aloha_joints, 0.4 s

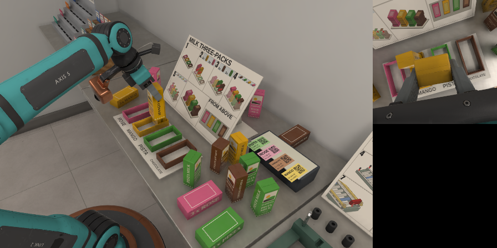R joints -29 -33 119 -15 72 -145, 386 112 218, 46 -4 -89, -7 -100 0, 48. Base. Camera 80 -555 694, 42 64 -64, 84 -54 0
[-0.499, -0.584, 2.073, -0.270, 1.251, -2.537, 0.44, 0.000, 0.000, 0.000]

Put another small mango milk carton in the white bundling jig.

[-0.712, -0.553, 2.134, -0.329, 1.197, -2.379, 0.40, 0.000, 0.000, 0.000]
